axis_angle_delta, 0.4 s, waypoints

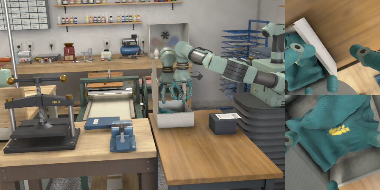R 614 -46 131, 0 0 -100, -50 87 0, 103, tips 0 -60 147, 52 30 147, -52 30 147. L 567 123 180, 1 0 -100, 0 100 0, 56, tips 0 36 147, 31 -18 147, -31 -18 147. Base. Camera 859 1611 622, -6 -96 -27, -100 7 -3

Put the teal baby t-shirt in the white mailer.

right position: 0.1 0.0 -4.0; rotation: -0.42 -0.10 0.90 0.4; gripper: 10.4; thumb: 0.0 0.0 0.0; index: 0.0 0.0 0.0; middle: 0.0 0.0 0.0
left position: 0.0 0.0 0.0; gripper: 5.6; thumb: 0.0 0.0 0.0; index: 0.0 0.0 0.0; middle: 0.0 0.0 0.0
base: 0.0 0.0 0.0
